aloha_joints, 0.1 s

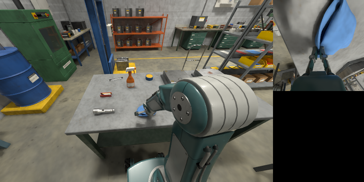R joints -3 9 138 -29 17 114, 402 -9 32, 31 -13 -94, 95 12 29, 4. Base. Head -8 42. Camera 24 143 630, 74 -10 -67, -14 -99 0
[-0.052, 0.156, 2.413, -0.514, 0.300, 1.993, 0.06, 0.000, 0.000, 0.000, -0.140, 0.733]

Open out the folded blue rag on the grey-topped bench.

[-0.053, 0.149, 2.417, -0.531, 0.297, 2.010, 0.45, 0.000, 0.000, 0.000, -0.140, 0.733]
